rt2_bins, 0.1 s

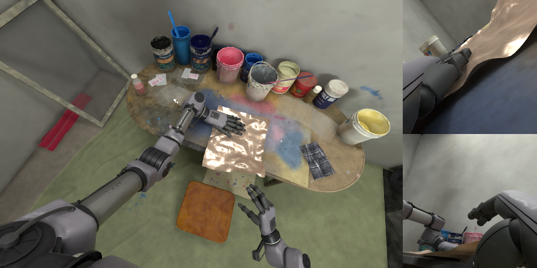R 325 -111 528, 45 85 -29, 50 3 87, 96, tips 15 -12 123, 26 106 124, 5 107 125, -11 40 66, -27 37 60. L 588 72 454, 5 -42 -91, -10 90 -42, 29, tips 56 -104 74, 30 -144 97, 5 -154 102, -20 -145 97, -45 -123 84. Base. Camera 215 25 1197, 38 18 -91, 42 -91 0

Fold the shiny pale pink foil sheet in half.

0 128 128 128 128 128 128 0 128 128 128 128 128 128 128 128 128 128 128 128 128 128 128 130 122 128 128 128 126 180 128 128 128 128 128 128 128 128 128 128 128 128 128 128 128 126 130 130
